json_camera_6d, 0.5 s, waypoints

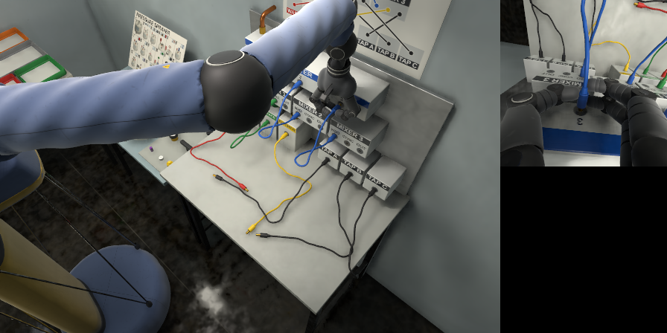R 257 -163 1106, 13 52 84, -78 -47 41, 8, tips 0 -17 158, 15 13 160, -15 14 160. Base. Camera 1961, -6 -60 -80
{"arm": {"position": [0.257, -0.163, 1.106], "rotation": [-0.608, 0.714, -0.347, -0.783, -0.469, 0.408], "gripper": 0.008, "thumb": [0.000, -0.017, 0.158], "index": [0.015, 0.013, 0.160], "middle": [-0.015, 0.014, 0.160]}, "base": [0.000, 0.000, 0.000]}

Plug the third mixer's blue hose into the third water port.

{"arm": {"position": [0.261, -0.168, 1.110], "rotation": [-0.608, 0.714, -0.348, -0.784, -0.468, 0.408], "gripper": 0.000, "thumb": [0.000, -0.010, 0.155], "index": [0.015, 0.008, 0.157], "middle": [-0.015, 0.008, 0.157]}, "base": [0.000, 0.000, 0.000]}
